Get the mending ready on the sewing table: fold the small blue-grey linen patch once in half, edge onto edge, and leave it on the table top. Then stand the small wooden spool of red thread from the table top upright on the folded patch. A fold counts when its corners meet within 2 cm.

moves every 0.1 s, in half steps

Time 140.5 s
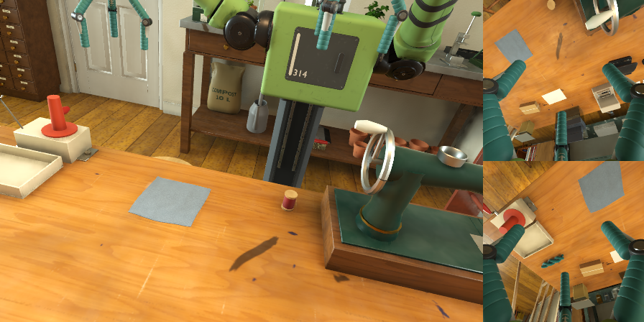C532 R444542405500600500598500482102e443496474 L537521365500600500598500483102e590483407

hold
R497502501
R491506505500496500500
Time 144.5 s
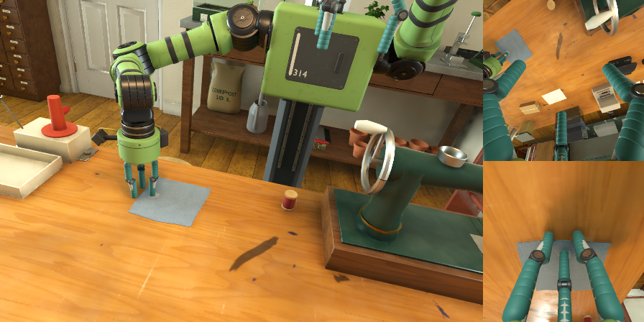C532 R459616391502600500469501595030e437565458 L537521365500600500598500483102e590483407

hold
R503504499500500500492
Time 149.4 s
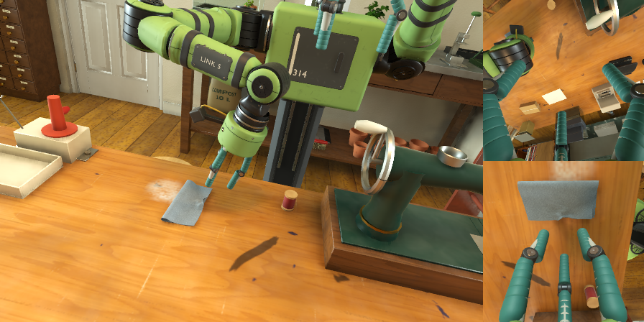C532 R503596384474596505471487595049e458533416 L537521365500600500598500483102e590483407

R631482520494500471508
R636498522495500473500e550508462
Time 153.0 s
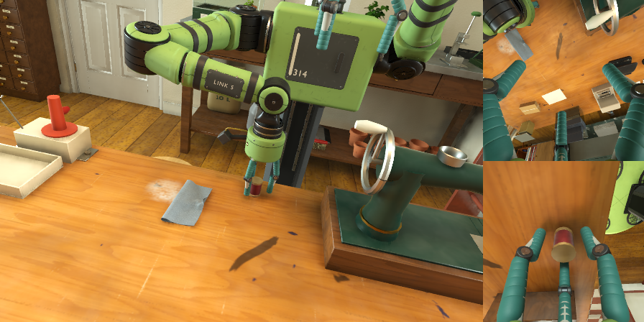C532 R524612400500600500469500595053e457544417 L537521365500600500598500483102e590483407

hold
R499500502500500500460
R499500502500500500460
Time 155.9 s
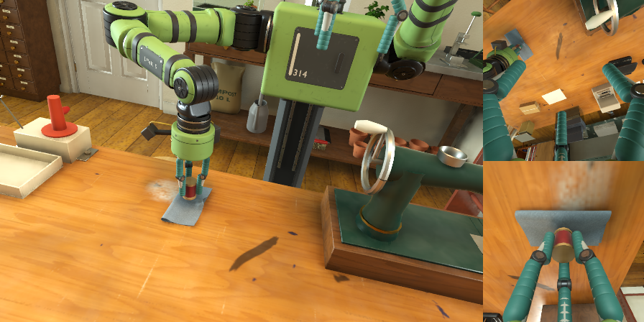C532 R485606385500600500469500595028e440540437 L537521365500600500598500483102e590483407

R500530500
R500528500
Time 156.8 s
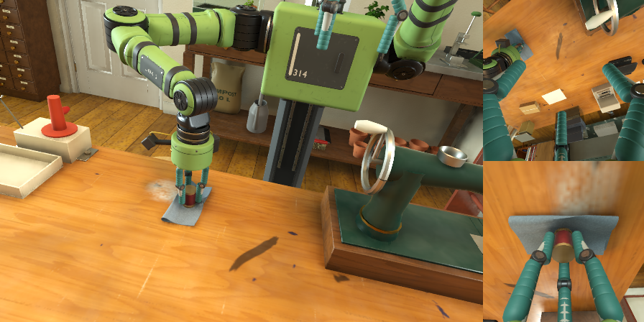C532 R486612385500600500469500595028e440542436 L537521365500600500598500483102e590483407

hold
hold
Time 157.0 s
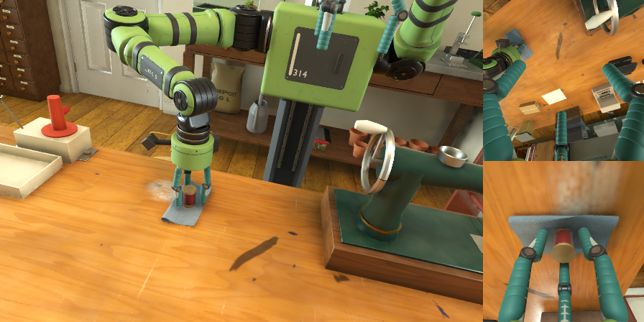C532 R486612385500600500469500595047e440542436 L537521365500600500598500483102e590483407

R500492500500500500504
R500476500
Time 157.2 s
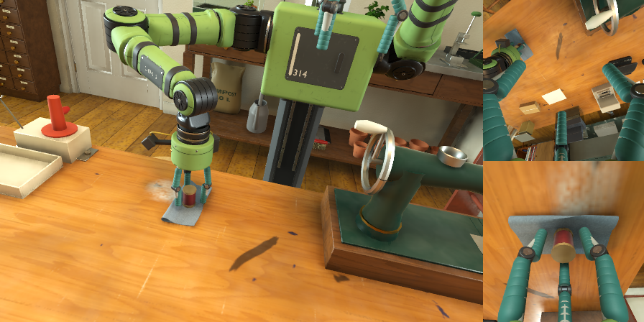C532 R486612385500600500469500595050e440542436 L537521365500600500598500483102e590483407

R500456500500500500505
R500436500
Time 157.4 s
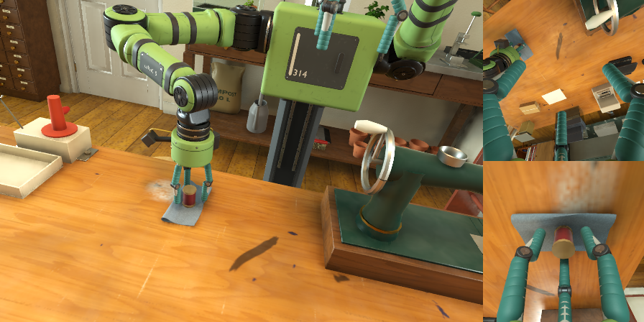C532 R486610385500600500469500595054e440541437 L537521365500600500598500483102e590483407

R500418500500502500506
R500400500e497458505
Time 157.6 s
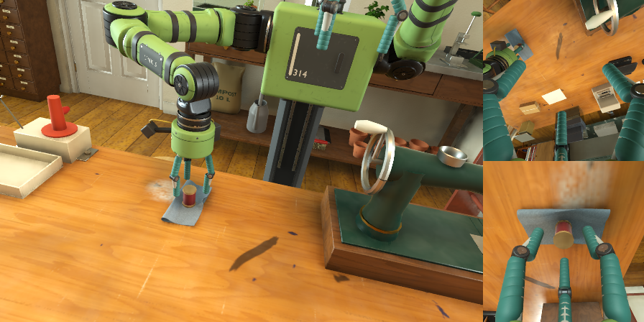C532 R486603385500600500469500595063e440539437 L537521365500600500598500483102e590483407

R500392500500500500505e501450503
R499388502
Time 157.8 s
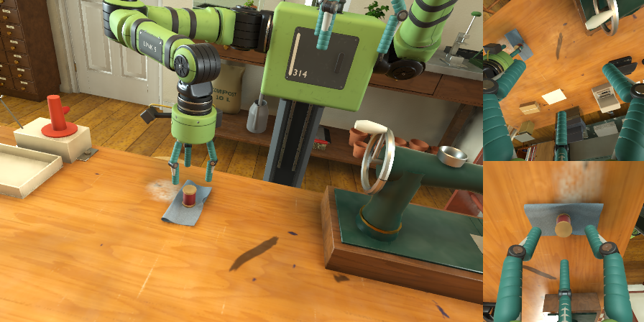C532 R486594385500600500470500595068e440535438 L537521365500600500598500483102e590483407

R499402502
R500420500
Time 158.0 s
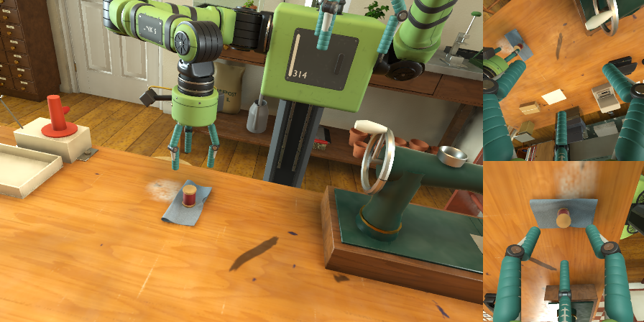C532 R485586385500600499469501595068e440531438 L537521365500600500598500483102e589484407

R500448500
hold
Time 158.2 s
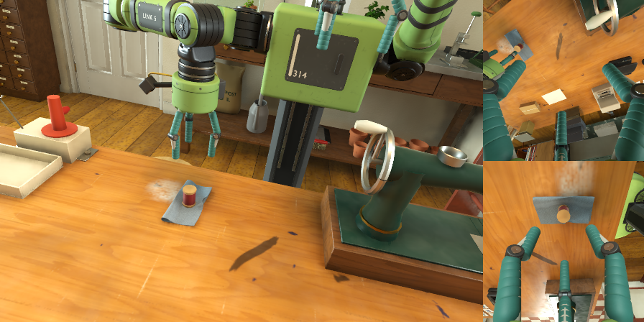C532 R485580385500600500469500595068e440529438 L537521365500600500598500483102e589484407

R500490500500500500503
hold
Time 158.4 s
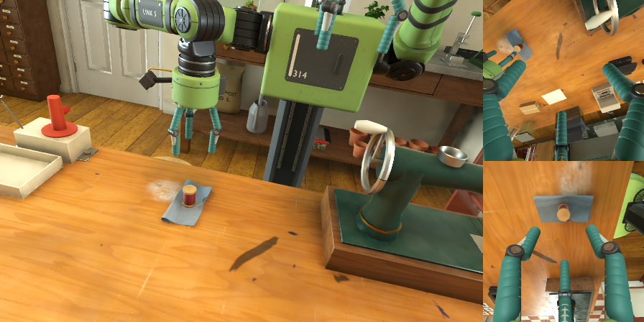C532 R486579385500600500469500595069e440529438 L537521365500600500598500483102e589484407

hold
hold
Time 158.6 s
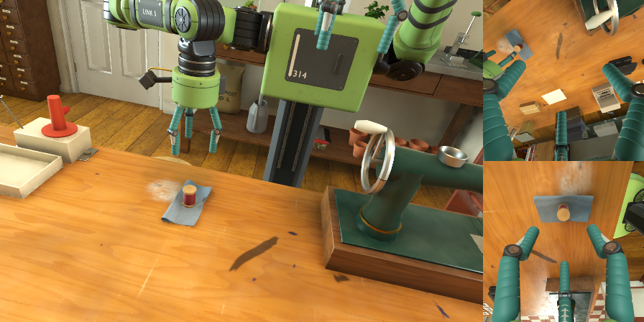C532 R486579385500600500469500595071e440529438 L537521365500600500598500483102e589484407

hold
hold
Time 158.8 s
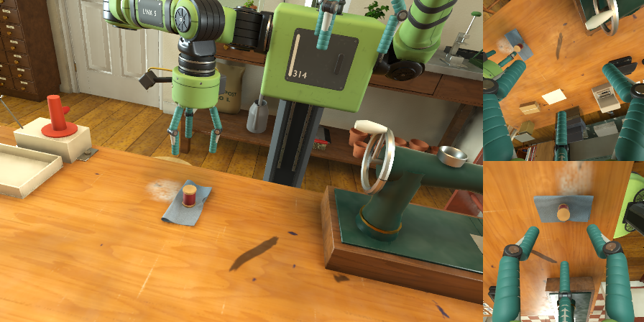C532 R486579385500600500469500595071e440529438 L537521365500600500598500483102e589484407

hold
hold
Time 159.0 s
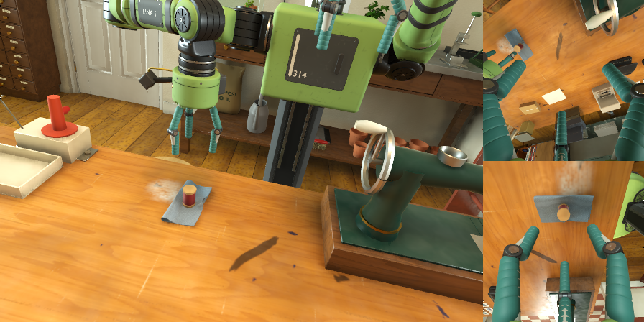C532 R486579385500600500469500595071e440529438 L537521365500600500598500483102e589484407

hold
hold
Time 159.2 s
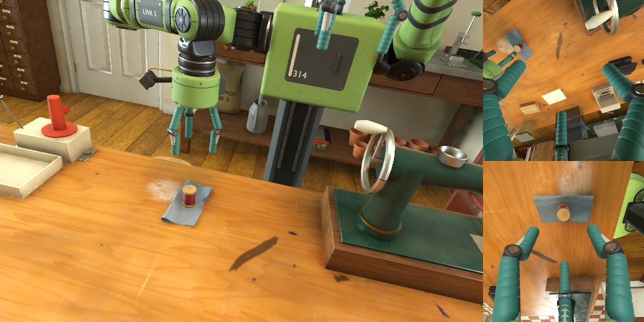C532 R485579385500600500469500595071e440529438 L537521365500600500598500483102e589484407

done
